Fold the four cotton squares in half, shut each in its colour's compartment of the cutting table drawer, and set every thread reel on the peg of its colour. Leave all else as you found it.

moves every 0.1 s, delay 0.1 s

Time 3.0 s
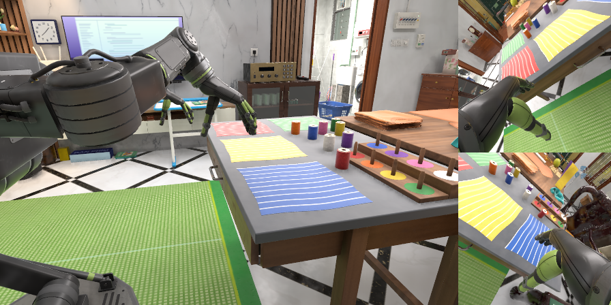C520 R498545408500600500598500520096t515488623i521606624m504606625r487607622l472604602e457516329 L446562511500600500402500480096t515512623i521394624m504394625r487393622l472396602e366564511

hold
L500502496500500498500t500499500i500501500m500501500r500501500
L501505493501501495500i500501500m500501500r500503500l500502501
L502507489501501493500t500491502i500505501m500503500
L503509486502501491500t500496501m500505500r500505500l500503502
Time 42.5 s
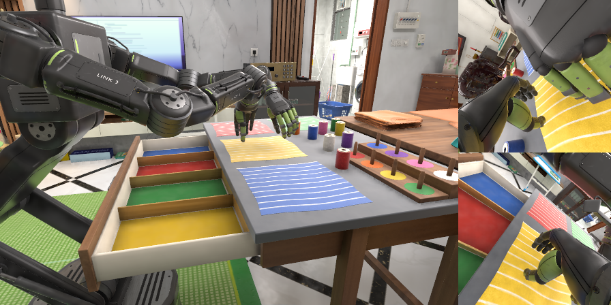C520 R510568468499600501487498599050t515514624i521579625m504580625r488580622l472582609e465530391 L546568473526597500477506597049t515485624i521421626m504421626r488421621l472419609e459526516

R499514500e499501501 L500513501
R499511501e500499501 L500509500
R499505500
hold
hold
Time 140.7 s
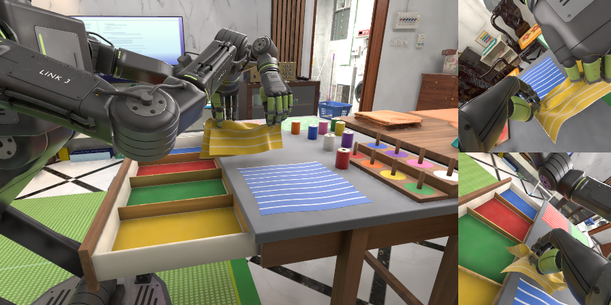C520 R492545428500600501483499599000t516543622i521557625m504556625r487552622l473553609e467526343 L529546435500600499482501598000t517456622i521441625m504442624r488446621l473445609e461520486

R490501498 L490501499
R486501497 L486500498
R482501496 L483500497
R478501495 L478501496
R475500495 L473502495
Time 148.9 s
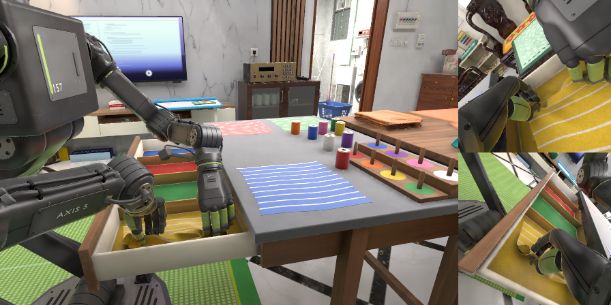C520 R448597371501600500482500598000t516543622i521557625m504556625r487552622l473553609e420533285 L485598378501600500482500598000t517456622i521441625m504442624r488446621l473445609e443555465

hold
hold
R499501499t501513494i499489496m501496498r501500500l500501500 L499501499t500489495i500510497m501503499r500499500l500499500
R499501498t500503498i499495498m501500499r500505500l499505500 L499500498t499499499i500504498m501499500r500495501l500495500
R499501498499499501500t499486502i499508500m500511501r500511500l499514500 L500500498t498515502i500493500m500491501r500491500l500488500
R499500498t499482502i500512500m500513501r500517500l500515500 L500500498t497520502i500490500m500489501r500486500l499486500
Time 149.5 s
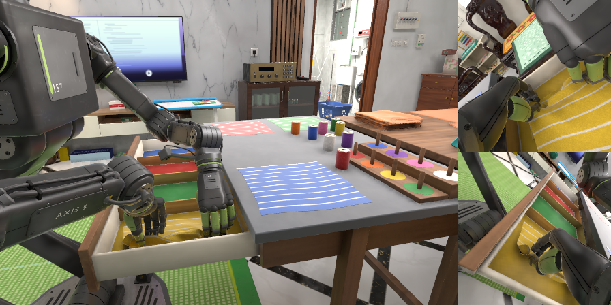C520 R448597370500600500481500598002t516541622i521557625m504558624r487556622l472558609e420532284 L485598377500600500482500598002t517458622i521441625m504440624r488442622l473440609e443555464

R500500499500500500500t499481502i500513500m500513501r500512500l500510500 Lt498521502i500488501m500490501r500488500
R500500500t500490501i500507500m500506500r500508500l501507500 Lt499510500i500494500l500494500
Lt500503500i500498500
Rl500503500
Rt500501500 Ll500499500
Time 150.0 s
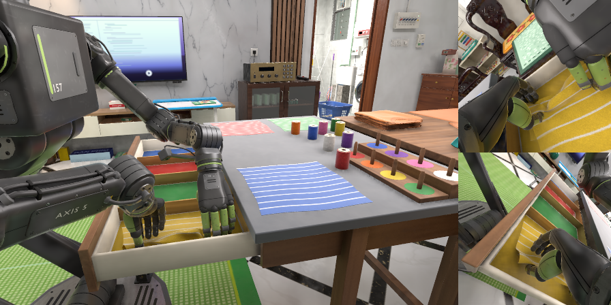C520 R448597370500600500481500598031t515524625i521570625m504570625r487570622l472572609e420532284 L485597377501600500482500598031t515476624i521430625m504430625r488430622l472428609e443555464

hold
Rt500500499r500501500 Lr500499500l500499500
R500497500 L499497500500500501500
R500493499t500498500i500501500m500501500r500501500l500501500 L499494499t500501500i500499500m500499500r500499500l500499500
R500490499r500501500 L500489497r500499500l500499500
R500488499500501500500r500501500l500502500 L501485497m500498500r500499500l500498500
R500486498i500501500m500501500 L501484498t500501500i500499500m500499500l500499500
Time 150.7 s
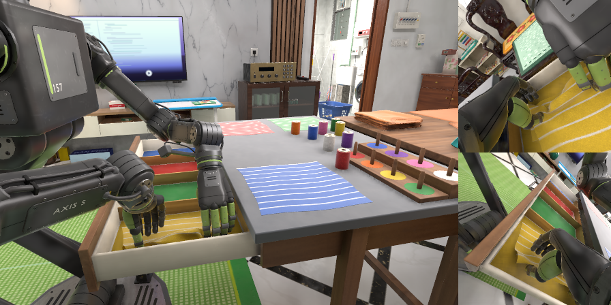C520 R448594369500600500482500598033t515523624i521570625m504571625r487571622l472573609e419530283 L486594376500600500482500598032t515477624i521430625m504430625r488429622l472427609e445554463

R500484499 L499486500
R500485500 L499486500
R500485501 L499486501
R499486500 L499485501
R498486500 L500485501
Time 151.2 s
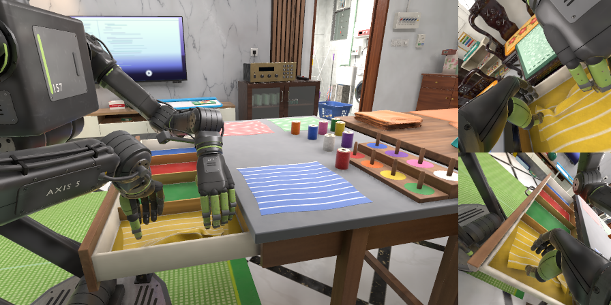C520 R449585368500600500482500598034t515522624i521571625m504571625r487571622l472574609e420526281 L485585375500600500482500598034t515477624i521429625m504429625r488429622l472426609e447551463

R499486501 L500485500
R500485502 L500485499
R499486502 L500485500
R498487502 L499484501499500500500
R499487502 L498485502
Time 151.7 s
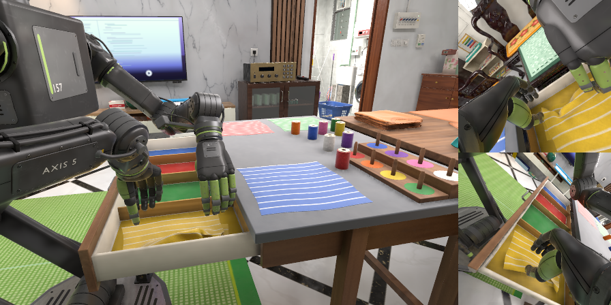C520 R448577369500600500482500598034t515522624i521571625m504571625r487571622l472574609e420523280 L486576375500600500482500598034t515477624i521429625m504429625r488429622l472426609e450548463

R500487502 L498486503
R499489501 L498489502
R498492501 L499493501
L499496501
L499499501
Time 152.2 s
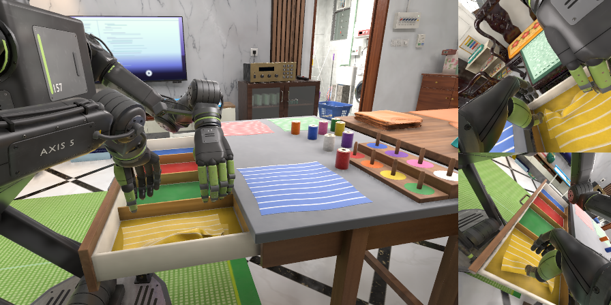C520 R448570369500600500482500598034t515522624i521571625m504571625r487571622l472574609e421522280 L485570376500600499482500598034t515477624i521429625m504429625r488429622l472426609e452547463

hold
hold
R499504502t500504500i500499500m500499500r500499500l500498500 L499504502t500497500i500501500m500501500r500501500l500501500
R499508502t500509498i500496499m500498499r500496500l500495500 L498508504t501492499i500504499m500503499r500504500l500504500
R498513504t500503500i500499500m500499500 L497514507t500497500i500501500m500501500
R497517506t500508498i500496499m500497499r500495500l500495500 L497519508t500492498i500504499m500503499r500506500l500506500
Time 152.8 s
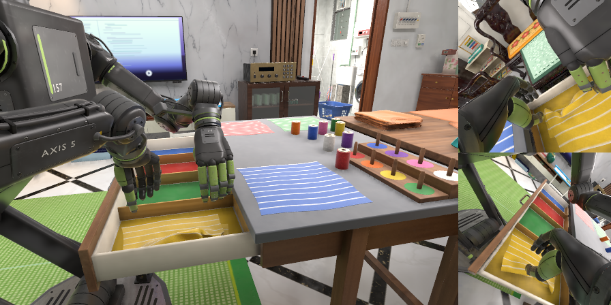C520 R448573369500600500482500598027t515528624i521569625m504570625r487569622l472571609e421523281 L485572377499600500482500598027t515473624i521431625m504430625r488431622l472429609e450548465

R497518505t500501501i500497501m500496501r500496500l500496500 L496520508t499498501i500503501m500504501
R497518504t500502501i500494501r500495500l500495500 L496519507500500499500m500505500r500505500l500505500
R497518504t500500501i500497500m500496500r500495500l501496500 L497518507t500500501i500503500m500504500r500504500l500504500
R497519505t500503501i500494500m500494500r500495500l501495500 L497517508t500497500i500506500m500506500r500505500l500505500
R498519505t500504500i500494500r500496500 L496518508t500495500r500504500l500504500
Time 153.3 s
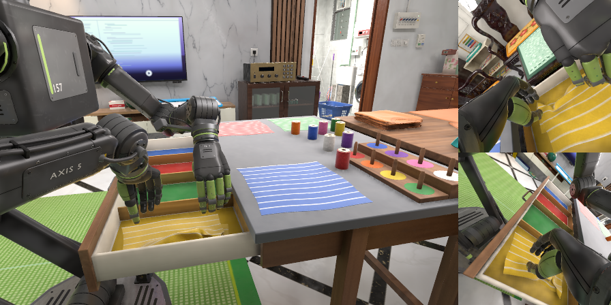C520 R447582372500600500482500598020t515530624i521564625m504565625r487562622l472564609e421528283 L484582380500600499482501598020t515470624i521435625m504436625r488438622l472436609e446553469

R498519504t500505500i500496500m500495500r500496500l500496500 L495519506i500504500m500505500r500504500l500504500
R498519504t500502499m500499499r500498500l500498500 L496519505t500496500i500505500m500504500
R498519504t500508498i500496499m500498499 L497520507t501495498i500504499m500502499
R498518504t500502500i500498500m500497500 L497519508t500498500i500503500m500502500
R499518504t500507498i500497499m500498500 L497519507t500493498i500503499m500502499
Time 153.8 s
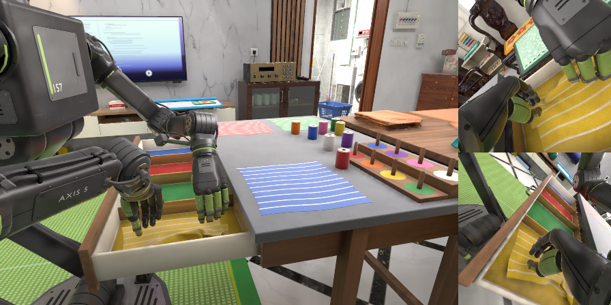C520 R446593374500600500482500598007t515537624i521558625m504560625r487558622l473560609e421533285 L482593384500600500482500598006t515463624i521443625m504442625r488442622l472440609e441556472

R499515503t501512496i500494498m500496499 L498516505t501488496i499506498m500504499
R499510501t500498500i500501500m500499500 L499512504t500502500i500499500m499500500
R499505501t500494502i500502501 L499506503m500499501
Lm500498501
Lt500503501
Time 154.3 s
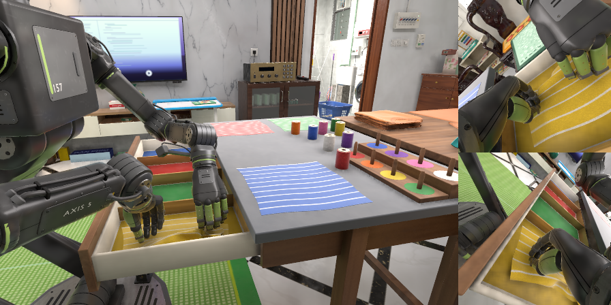C520 R446598375500600500482500598004t515538624i521557625m504557625r487558622l473560609e420536287 L481599386500600500482500598004t515462623i521443625m504443625r488442622l472440609e439557473

Lt500501501
hold
L500501500
R500502501
hold
R499502501 L499502501
R499502500
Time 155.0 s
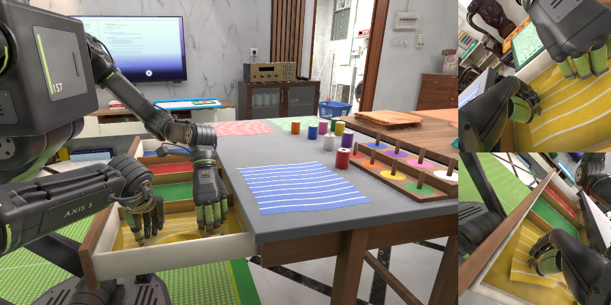C520 R446599375500600500482500598006t515536624i521557625m504557625r487558622l473560609e421536287 L481599386500600500482501598006t515464624i521442625m504443625r488442622l472440609e439558473

R499502500 L500503501
hold
R500502501 L499502500
hold
R499502501 L499502500
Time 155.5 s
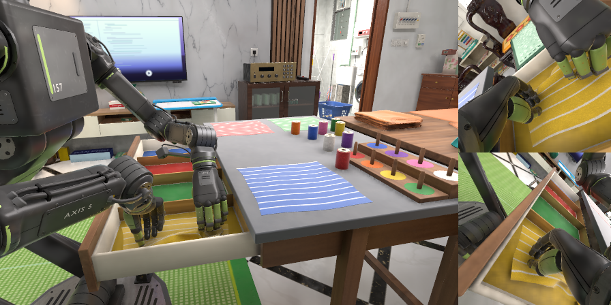C520 R446599375500600500482500598006t515536624i521557625m504557625r487558622l473560609e420536287 L481600386500600500482500598006t515464624i521442625m504443625r488442622l472440609e439558473

R499502499 L500502499
R500502497 L500502497
R501502496 L500501496
R501502496 L501502496
R500501496 L501502496
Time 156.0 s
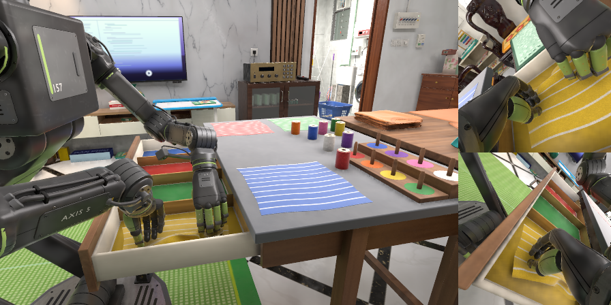C520 R446600373500600500482500598006t515536624i521557625m504557625r487558622l473560609e420535286 L482600384500600500482501598006t515464624i521443625m504443625r488442622l472440609e439558471

R500501496 L500502496
R500502496 L500502497
R501502496 L501502497
R501502496 L501502496t500499500
R501502496 L500502496i500500501
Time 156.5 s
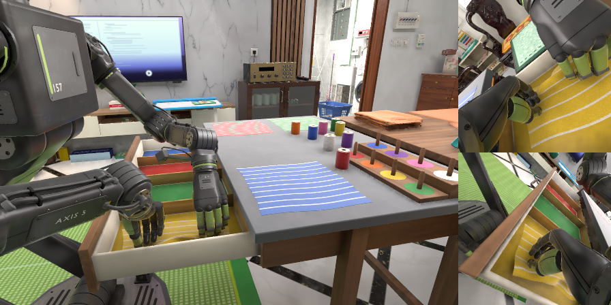C520 R447600371500600500482500598006t515537624i521557625m504557625r487558622l473560609e419534285 L482600382500600500482500598007t515464625i521443625m504443625r488442622l472440609e440558469

Rt499500500
R500502499 L500502500
hold
hold
R499498501t500499500 L500498502501500500500i500499500
R498493503 L500494504
